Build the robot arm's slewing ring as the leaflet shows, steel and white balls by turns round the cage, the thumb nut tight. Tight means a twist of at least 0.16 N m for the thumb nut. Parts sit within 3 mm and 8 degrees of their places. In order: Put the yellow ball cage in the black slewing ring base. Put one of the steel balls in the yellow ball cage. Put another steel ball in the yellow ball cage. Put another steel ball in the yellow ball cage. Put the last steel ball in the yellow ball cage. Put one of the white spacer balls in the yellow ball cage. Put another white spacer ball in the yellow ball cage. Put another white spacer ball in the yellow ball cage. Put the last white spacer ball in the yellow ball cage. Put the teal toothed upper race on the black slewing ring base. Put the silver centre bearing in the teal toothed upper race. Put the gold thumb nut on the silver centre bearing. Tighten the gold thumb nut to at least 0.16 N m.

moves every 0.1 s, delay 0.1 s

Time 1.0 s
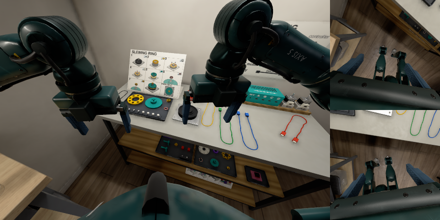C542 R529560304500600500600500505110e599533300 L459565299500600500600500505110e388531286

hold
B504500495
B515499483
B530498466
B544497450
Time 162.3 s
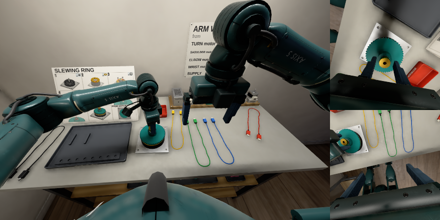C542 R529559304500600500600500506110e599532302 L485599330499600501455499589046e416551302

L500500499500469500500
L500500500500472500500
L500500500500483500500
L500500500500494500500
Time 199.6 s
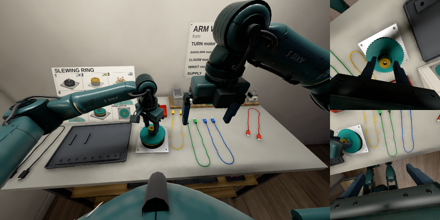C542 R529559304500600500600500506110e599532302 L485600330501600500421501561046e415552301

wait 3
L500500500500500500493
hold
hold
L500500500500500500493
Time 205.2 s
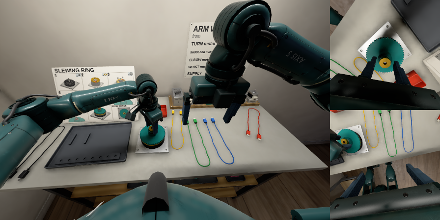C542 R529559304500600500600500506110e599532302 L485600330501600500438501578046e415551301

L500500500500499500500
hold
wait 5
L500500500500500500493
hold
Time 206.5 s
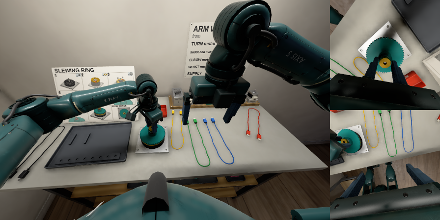C542 R529559304500600500600500506110e599532302 L485600330501600500437501578035e415551301

L500500500500500500493
hold
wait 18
L500500500500501500500
L500500500500505500500
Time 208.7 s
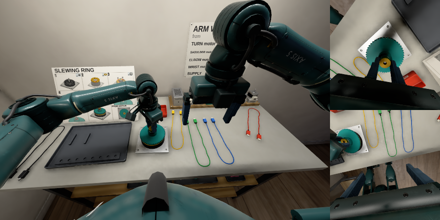C542 R529559304500600500600500506110e599532302 L485600330501600500437501578029e415551301

L500500500500509500500
L500500500500500500500
hold
L500500500500497500504
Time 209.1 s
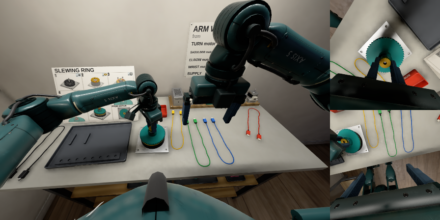C542 R529559304500600500600500506110e599532302 L485600330501600500441500580029e415551301

L500500500500499500500
hold
L500500500500500500517
hold
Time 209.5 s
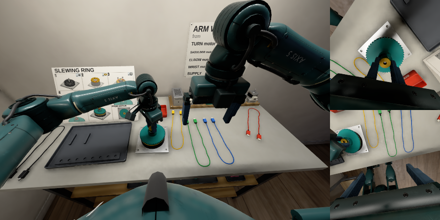C542 R529559304500600500600500506110e599532302 L485600330501600500439500579037e415551301

hold
hold
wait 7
L500495500
L500488499
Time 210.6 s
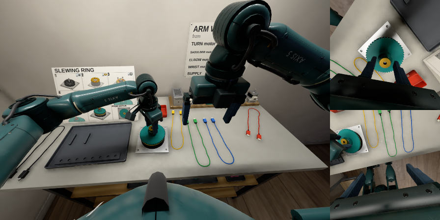C542 R529559304500600500600500506110e599532302 L485600330501600500439500579046e415551301

L499477498
L497468497
L490465493
L482466488e481473494
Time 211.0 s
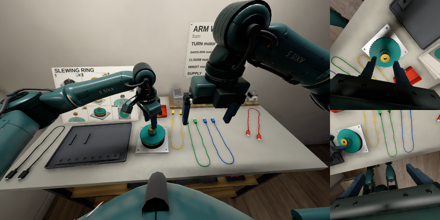C542 R529559304500600500600500506110e599532302 L483587328501600500439500579046e414545301

L474473484
L470480480
L468483478e467483481
L467483478
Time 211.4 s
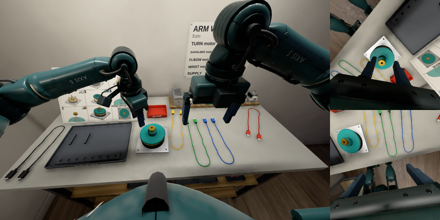C542 R529559304500600500600500506110e599532302 L473578322501600500439500579046e405539297

L469484479e470486478
L473487482
L481490488
L488494492
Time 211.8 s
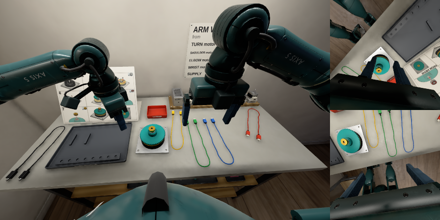C541 R528563304500600500600500505110e598535301 L460575314501600500440500580046e391537290

L494497497
L498499499
hold
hold
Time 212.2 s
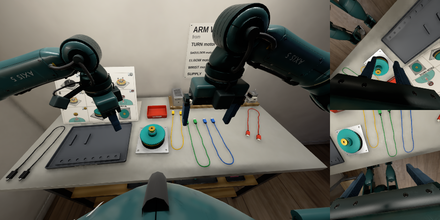C541 R528563304500600500600500505110e598535301 L458574313501600500440500580046e388536287

hold
hold
hold
hold
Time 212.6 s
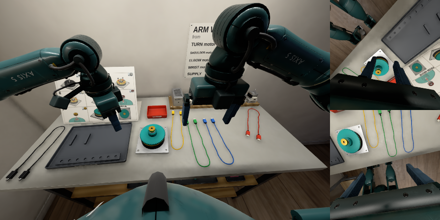C541 R528563304500600500600500505110e598535301 L458574313501600500440500580046e388536287

hold
hold
hold
hold
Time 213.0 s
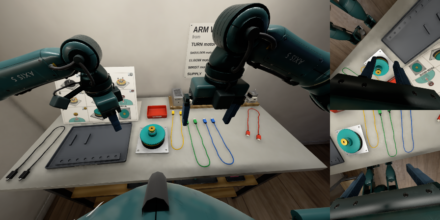C541 R528563304500600500600500505110e598535301 L458574313501600500440500580046e388536287

done
